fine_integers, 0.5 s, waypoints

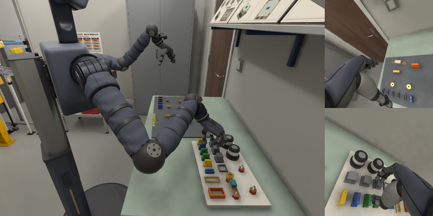R 467 -463 88, 0 0 -100, 58 -81 0, 40, tips 14 19 124, 24 74 126, 6 74 125, -10 40 65, -22 40 57. L 615 69 340, 0 0 -100, -100 0 0, 96, tips 15 12 123, 21 -106 124, 4 -106 125, -13 -107 122, -28 -104 102. Base. Camera -74 -816 572, 53 72 -45, 81 -59 0
46662,-46350,8814,29885,9635,-16,3993,1425,1905,12376,2416,7376,12565,597,7420,12511,-973,4007,6455,-2202,4034,5734,61509,6948,33993,-22211,22206,13,9600,1505,1198,12309,2111,-10564,12424,396,-10618,12530,-1255,-10691,12154,-2815,-10436,10223,0,0,0

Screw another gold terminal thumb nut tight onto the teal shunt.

51547,-27950,8407,28404,13442,-34,4030,1507,1915,12473,2414,7410,12522,552,7451,12477,-972,4001,6628,-2103,3933,5962,61505,6969,33993,-22216,22214,5,9600,1503,1196,12309,2112,-10564,12424,395,-10617,12530,-1256,-10692,12154,-2815,-10436,10223,3,-1,3
